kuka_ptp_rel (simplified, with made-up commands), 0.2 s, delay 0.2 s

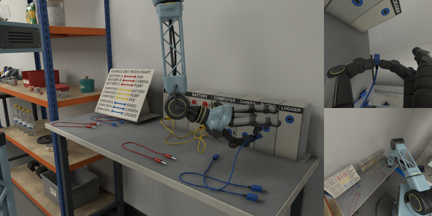R joints 58 74 -7 103 13 -65 33, 370 -754 124, 23 -90 -36, -36 -42 83, 7, tips 0 -18 158, 30 94 176, 0 12 159, -30 94 176. Torso joints 790. Base. Camera -469 -713 412, 92 31 -24, 32 -95 -1

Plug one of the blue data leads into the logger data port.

PTP_REL {A1 -1.45, A2 1.91, A3 -2.64, A4 -2.36, A5 -0.62, A6 -3.47, A7 -3.33}
GRIP(0.0)
